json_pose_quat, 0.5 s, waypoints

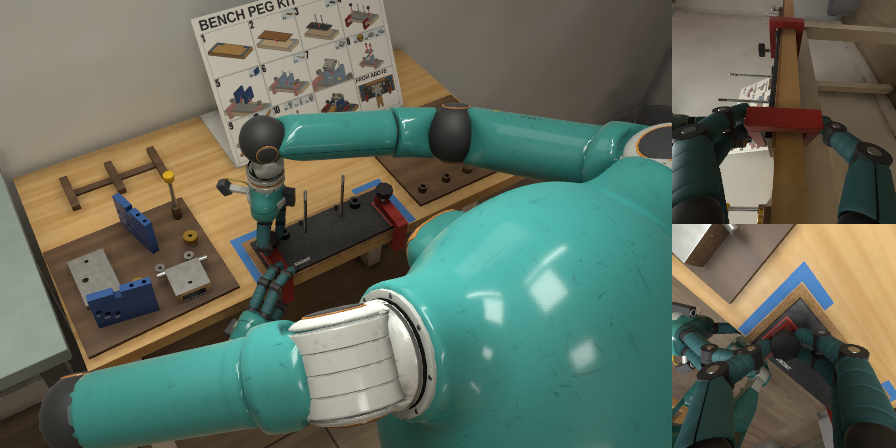R 456 117 60, 1 0 -100, 76 -65 1, 23, tips 0 -21 145, 12 20 146, -12 19 146. L 398 123 -8, 53 -85 -1, 0 0 -100, 70, tips 0 44 145, 12 -44 146, -12 -44 146. Base. Camera -203 425 934, 54 -37 -75, -53 -85 3
{"right": {"position": [0.456, 0.117, 0.060], "rotation": [0.005, 0.908, 0.418, 0.005], "gripper": 0.023, "thumb": [0.000, -0.021, 0.145], "index": [0.012, 0.020, 0.146], "middle": [-0.012, 0.019, 0.146]}, "left": {"position": [0.398, 0.123, -0.008], "rotation": [0.192, -0.194, 0.682, -0.678], "gripper": 0.070, "thumb": [0.000, 0.044, 0.145], "index": [0.012, -0.044, 0.146], "middle": [-0.012, -0.044, 0.146]}, "base": [0.000, 0.000, 0.000]}

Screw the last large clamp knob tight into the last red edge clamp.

{"right": {"position": [0.455, 0.116, 0.060], "rotation": [0.004, 0.934, 0.356, 0.001], "gripper": 0.008, "thumb": [0.000, 0.009, 0.130], "index": [0.012, -0.005, 0.135], "middle": [-0.012, -0.007, 0.136]}, "left": {"gripper": 0.055, "thumb": [0.000, 0.020, 0.142], "index": [0.012, -0.026, 0.144], "middle": [-0.012, -0.026, 0.144]}}
